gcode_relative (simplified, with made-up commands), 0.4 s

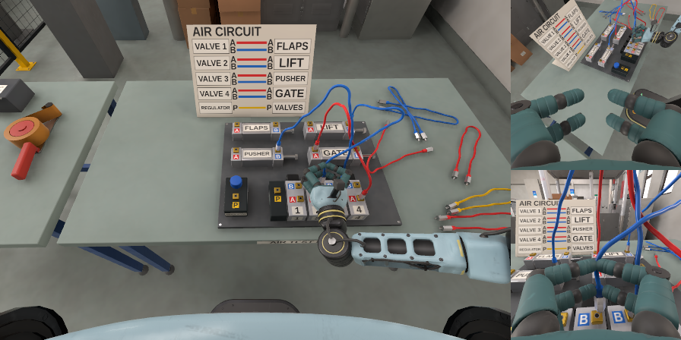R 478 -180 952, 100 -4 -6, -4 -100 0, 0, tips 19 -6 109, 19 8 109, -19 15 106, -19 -6 109. L 382 382 1241, 45 -60 -66, -86 -50 -13, 26, tips 19 21 109, 19 -21 109, -19 -21 109, -19 21 109. Base. Head 0 57. Camera 122 1 1479, 54 0 -84, 0 -100 0

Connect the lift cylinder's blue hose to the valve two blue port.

T1 G91 G1 X2.4 Y1.1 Z-6.6 A1.9 B-0.5 C0.0 S0.0
T2 G91 G1 X0.0 Y0.0 Z0.0 A0.0 B0.0 C0.0 S26.1
